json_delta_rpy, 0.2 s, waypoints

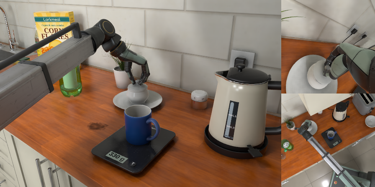R 737 -512 99, 1 -6 -100, 3 -100 6, 12, tips 15 31 125, 22 59 126, 4 58 126, -12 53 121. Camera -170 -433 450, 91 -9 -41, -11 -99 -2

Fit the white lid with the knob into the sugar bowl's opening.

{"arm": {"position": {"x": 0.5, "y": 1.4, "z": -1.6}, "rotation": {"roll": -1.6, "pitch": -0.2, "yaw": 0.0}, "grip": 0.00, "thumb": {"thumb_x": 0.2, "thumb_y": 8.7, "thumb_z": -2.1}, "index": {"index_x": -1.0, "index_y": -5.2, "index_z": -2.2}, "middle": {"middle_x": 0.1, "middle_y": -3.2, "middle_z": -1.9}, "ring": {"ring_x": 0.0, "ring_y": -0.1, "ring_z": 0.0}}}
